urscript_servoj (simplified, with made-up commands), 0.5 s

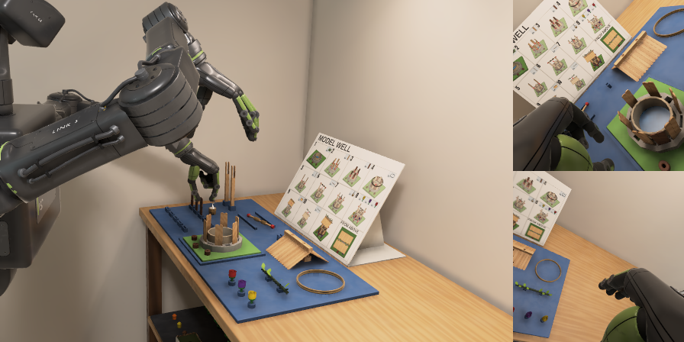R joints 116 15 -72 99 -98 106 -99, 426 9 393, 0 0 -100, 100 0 0, 96, tips 15 -12 123, 21 106 124, 4 106 125, -13 107 122, -28 104 102. L joints 85 93 -90 117 70 -51 30, 425 424 128, 2 0 -100, -100 2 -2, 12, tips 15 -28 125, 16 -66 126, 6 -44 74, -10 -40 66, -21 -39 60. Torso joints 409. Base. Camera 330 -1023 601, 16 95 -26, 99 -15 4
right: servoj([2.0256, 0.2670, -1.2650, 1.7334, -1.7176, 1.8484, -1.7243])
right: rq_move(0)
right: set_thumb([0.015, -0.012, 0.123])
right: set_index([0.021, 0.106, 0.124])
right: set_middle([0.004, 0.106, 0.125])
right: set_ring([-0.013, 0.107, 0.122])
right: set_little([-0.028, 0.104, 0.102])
left: servoj([1.4886, 1.6315, -1.5763, 2.0398, 1.2261, -0.8866, 0.5169])
left: rq_move(224)
left: set_thumb([0.015, -0.028, 0.125])
left: set_index([0.016, -0.066, 0.126])
left: set_middle([0.006, -0.044, 0.074])
left: set_ring([-0.010, -0.040, 0.066])
left: set_little([-0.021, -0.039, 0.060])
set_torso([0.409])
set_base([0.000, 0.000, 0.0000])

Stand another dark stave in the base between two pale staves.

right: servoj([2.0250, 0.2684, -1.2650, 1.7337, -1.7177, 1.8481, -1.7251])
left: servoj([1.4555, 1.6797, -1.5428, 1.8338, 1.3083, -0.8714, 0.4236])
left: set_index([0.015, -0.066, 0.126])
set_base([0.000, 0.000, 0.0004])
